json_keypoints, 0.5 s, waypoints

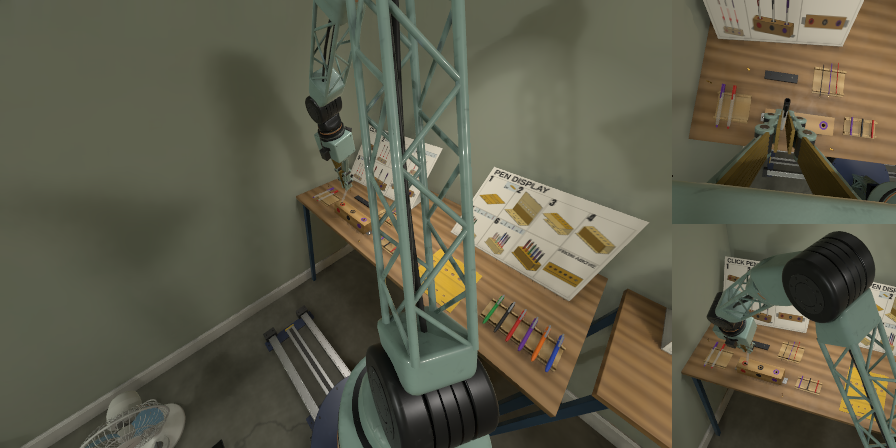R 652 -393 176, 1 -32 -95, -100 0 -1, 8. Camera 45 157 684, 58 -47 -67, -63 -78 0
{"arm": {"points": [651.2, -355.1, 289.7, 666.2, -392.9, 175.9, 638.2, -393.0, 175.7]}}

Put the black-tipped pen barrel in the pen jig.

{"arm": {"points": [614.9, -306.4, 275.3, 624.8, -379.6, 180.2, 604.8, -379.6, 180.2]}}
